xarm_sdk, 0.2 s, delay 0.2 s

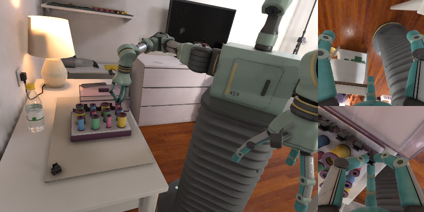R 117 -574 112, 8 -8 -99, -76 65 -12, 12, tips 0 -13 146, 13 7 145, -13 8 146. L 443 93 268, 0 0 -100, 0 -100 0, 142, tips 0 82 147, 71 -41 147, -71 -41 147. Base. Camera 859 -37 553, -83 -34 -45, -44 89 14
right.set_servo_cartesian([117.1, -574.5, 112.0, -173.3, -0.4, -130.5])
right.set_gripper_position(73)
right.move_thumb(0.0, -12.6, 145.6)
right.move_index(12.7, 7.3, 145.4)
right.move_middle(-13.1, 7.5, 145.7)
left.set_servo_cartesian([443.0, 92.9, 268.2, -179.9, 0.1, 0.0])
left.set_gripper_position(850)
left.move_thumb(0.0, 82.0, 146.6)
left.move_index(71.1, -41.0, 146.5)
left.move_middle(-71.1, -41.0, 146.5)
base.move(0.0, 0.0, 0.0)

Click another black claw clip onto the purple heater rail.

right.set_servo_cartesian([118.2, -574.8, 105.3, -174.1, 1.0, -132.0])
right.set_gripper_position(2)
right.move_thumb(0.0, -4.0, 141.3)
right.move_index(0.4, 1.2, 139.1)
right.move_middle(0.6, 0.5, 137.9)
left.set_servo_cartesian([442.9, 92.8, 268.2, -179.9, 0.0, 0.0])
base.move(0.1, 0.2, 0.0)
